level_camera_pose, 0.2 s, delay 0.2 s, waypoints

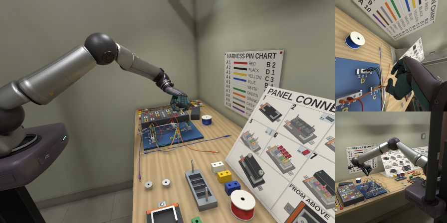R 33 283 719, -5 92 -39, 90 -13 -42, 5, tips 17 33 106, 18 62 108, 6 43 74, -10 40 66, -22 39 59. Base. Camera 405, -4 35 94, 99 12 0
R508571430495592461590487458005t500500500i500500500m500500500r500500500l500500500 B500500500

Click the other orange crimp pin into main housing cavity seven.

R516573417495598478572488431006l501500499
